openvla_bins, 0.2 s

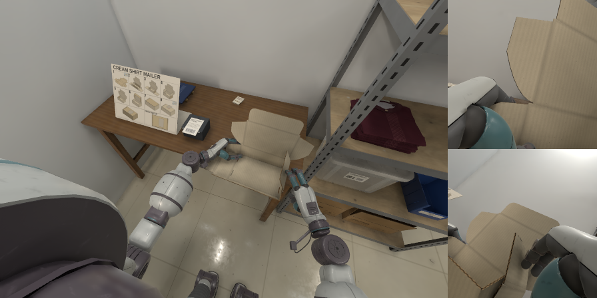R 276 149 727, -7 -28 96, -14 -95 -28, 89, tips 21 4 153, 29 114 154, 6 112 154. L 81 21 903, 88 31 36, -28 95 -15, 16, tips 28 -46 151, 30 -83 154, 6 -81 154. Base. Camera 756, 0 -59 -80

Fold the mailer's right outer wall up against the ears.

123 128 129 127 122 147 233 128 122 128 129 136 128 128 134 128 128 128 128 128 128 128 56 128 128 128 128 128 128 128 128 128 128 128 128
